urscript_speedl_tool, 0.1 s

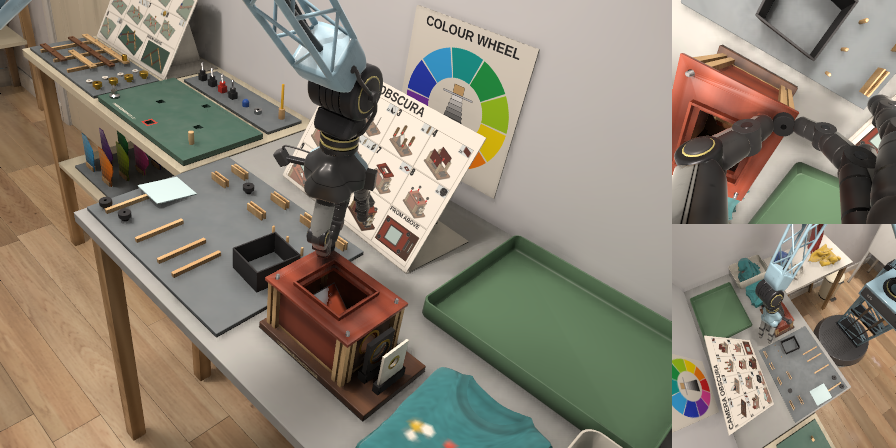R 47 623 809, 0 100 0, 34 0 94, 20, tips 0 -23 175, 30 95 176, 0 20 178, -30 99 175. Camera 768, 6 59 81, 100 -10 0

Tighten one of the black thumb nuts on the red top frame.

speedl(in_tool([0.001, 0.000, 0.000, 0.03, 0.03, 1.86]), a=5)
rq_move(246)
set_thumb([0.000, 0.000, 0.000])
set_index([0.000, 0.000, 0.000])
set_middle([0.000, 0.000, 0.000])
set_ring([0.000, 0.000, 0.000])
